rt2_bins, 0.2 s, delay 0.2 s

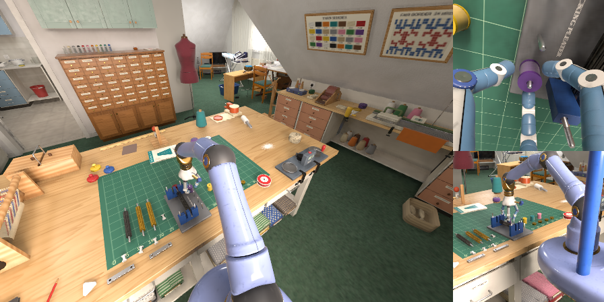R 642 -47 48, 0 0 -100, 21 98 0, 38, tips 0 -27 147, 23 14 146, -23 13 146. Camera 14 105 750, 68 -42 -60, -52 -85 0

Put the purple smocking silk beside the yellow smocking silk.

0 128 128 128 128 128 128 214 128 131 128 128 128 128 128 128 128
